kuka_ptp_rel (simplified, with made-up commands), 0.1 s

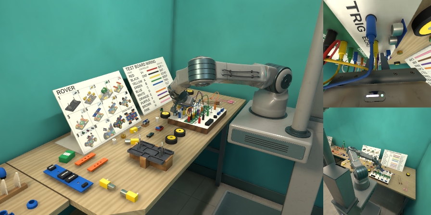R joints -61 79 -65 117 -137 -35 -109, 487 -64 57, -1 -69 -72, 100 0 0, 18. Torso joints 532. Base. Camera -73 1168 609, 47 -80 -38, -85 -52 2

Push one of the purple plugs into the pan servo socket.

PTP_REL {A1 -1.22, A2 -0.65, A3 -1.20, A4 0.03, A5 -0.92, A6 -1.51, A7 0.49}
